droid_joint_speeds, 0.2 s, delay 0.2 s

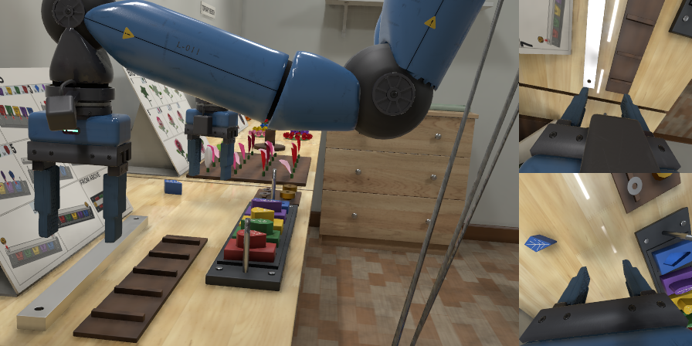R joints 9 10 93 0 -103 -82, 490 -282 794, 0 0 -100, -95 30 0, 61. L joints 6 15 93 0 -107 -94, 521 263 830, 0 0 -100, -100 -3 0, 62. Torso joints 669. Camera 264 846 1016, 11 -98 -19, -99 -12 5

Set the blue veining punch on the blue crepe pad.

[0.17, 0.46, -0.70, -0.03, 0.25, 0.15, 0.35, 0.00, 0.00, 0.00, 0.00, 0.00, 0.00, 0.35, 0.000]
